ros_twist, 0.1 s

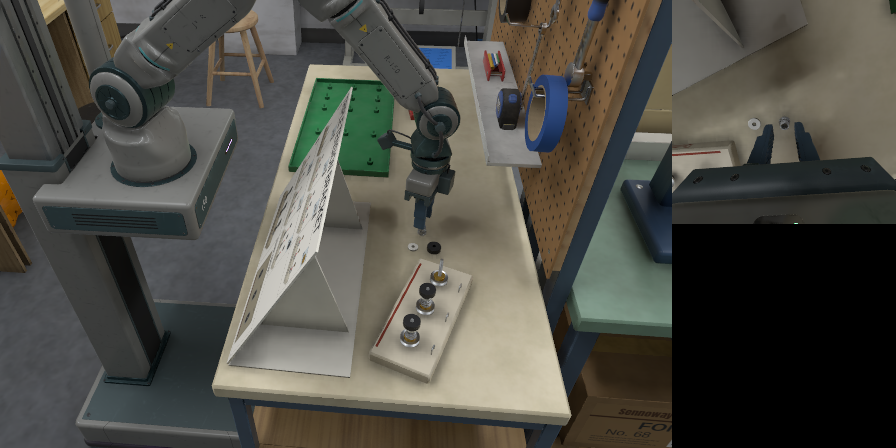R 591 -48 862, 0 0 -100, 36 93 0, 28. Base. Camera 504 -848 1546, -8 74 -66, 100 9 -1

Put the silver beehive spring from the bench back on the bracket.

twist: {linear: {x: -0.004, y: 0.001, z: -0.078}, angular: {x: 0.00, y: 0.00, z: 0.00}}
gripper: {position: 0.028}
cmd_vel: {linear: {x: 0.000, y: 0.000}, angular: {z: 0.00}}
